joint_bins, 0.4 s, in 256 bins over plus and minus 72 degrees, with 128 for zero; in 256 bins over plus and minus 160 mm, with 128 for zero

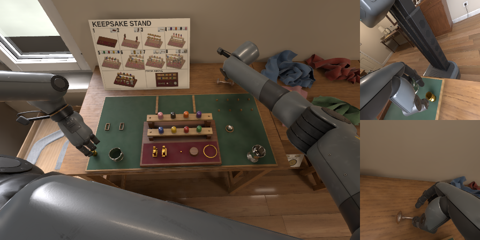R joints 62 16 -63 45 38 -53 73, 766 -63 62, -1 21 -98, 94 -32 -8, 9, tips 17 28 123, 25 64 125, 6 44 75, -13 40 67. L joints 24 111 -61 123 133 -60 -121, 268 390 74, 0 0 -100, 49 87 0, 17, tips 17 -23 123, 26 -69 125, 6 -43 75, -13 -40 66. Torso joints 675. Base. Head 14 58. Camera 117 16 635, 51 13 -85, 24 -97 0

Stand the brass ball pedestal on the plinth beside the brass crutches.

128 128 128 129 128 128 128 25 128 128 128 128 128 128 128 128 128 128 128 128 125 120 126 123 122 131 129 26 128 125 129 127 134 128 128 128 128 128 128 128 128 128 128 128 128 128
